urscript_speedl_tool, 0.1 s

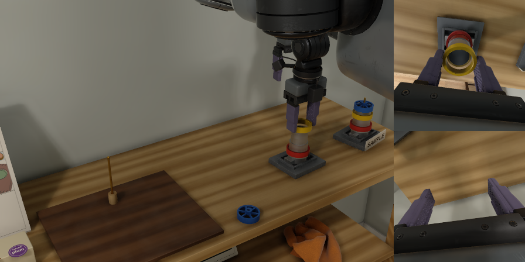R 267 559 1357, 0 100 0, -91 0 -41, 94. L 256 606 1140, -1 100 1, 85 0 52, 54. Base. Camera 1549, -1 48 88, 100 1 0

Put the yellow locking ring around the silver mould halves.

speedl(in_tool([0.000, 0.000, 0.000, 0.00, 0.00, 0.00]), a=5) # right
rq_move(0) # right
speedl(in_tool([0.000, -0.004, 0.015, 0.00, 0.00, 0.00]), a=5) # left
rq_move(127) # left
set_base([0.000, 0.000, 0.00])
